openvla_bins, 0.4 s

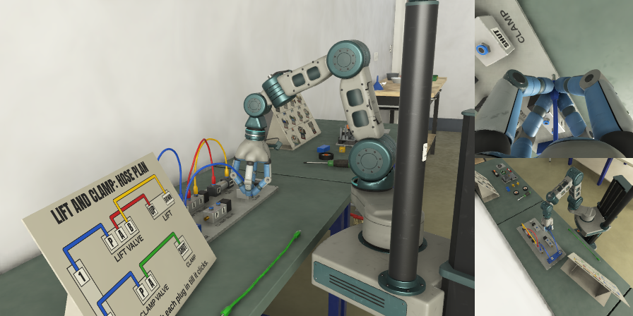R 37 97 1367, -9 97 22, -16 21 -96, 9, tips 0 -14 155, 14 0 155, 0 14 156, -12 0 154. Base. Camera 521, -3 -97 -26

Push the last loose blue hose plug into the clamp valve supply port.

91 109 96 120 179 184 0 128 128 128 128 128 128 128 128 128 127 128 129 128 128 128
